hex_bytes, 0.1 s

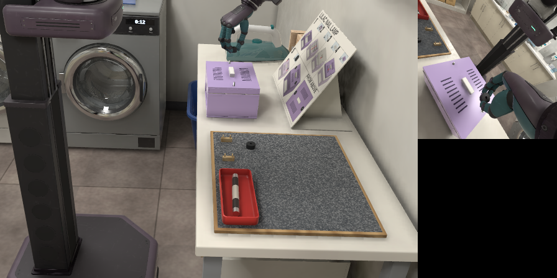R 107 505 1476, 0 100 1, -87 0 -49, 17, tips 15 30 124, 24 62 125, 6 63 125, -10 43 56, -22 41 51. Base. Camera 685, 3 50 86, 100 -5 0

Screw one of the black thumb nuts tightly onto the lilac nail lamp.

7AB7BD8347F98016CBF91800800800800800800800800800800800800800800800800800800
